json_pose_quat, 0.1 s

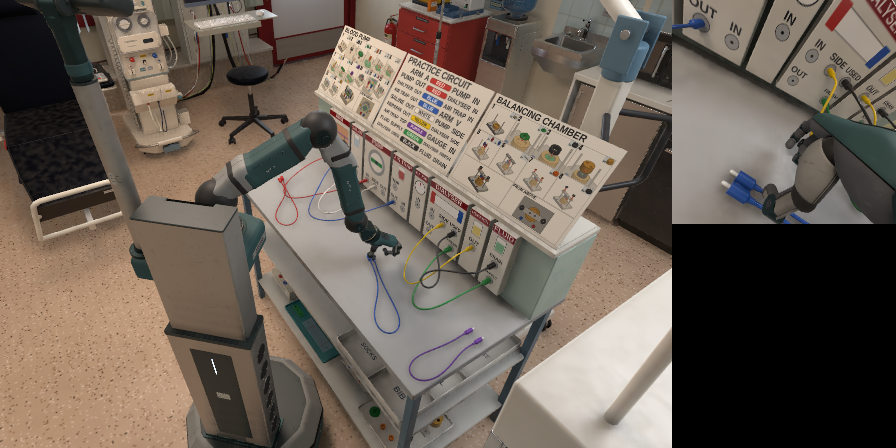R 322 -456 882, 8 3 -100, 36 -93 0, 40, tips 15 9 115, 15 84 116, 7 44 74. Base. Camera -825 -526 1978, 75 16 -64, 21 -98 0
{"arm": {"position": [0.322, -0.456, 0.882], "rotation": [0.007, -0.982, -0.185, -0.042], "gripper": 0.040, "thumb": [0.015, 0.009, 0.115], "index": [0.015, 0.084, 0.116], "middle": [0.007, 0.044, 0.074]}, "base": [0.000, 0.000, 0.000]}

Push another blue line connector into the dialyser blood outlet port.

{"arm": {"position": [0.328, -0.454, 0.880], "rotation": [0.007, -0.981, -0.189, -0.042]}}
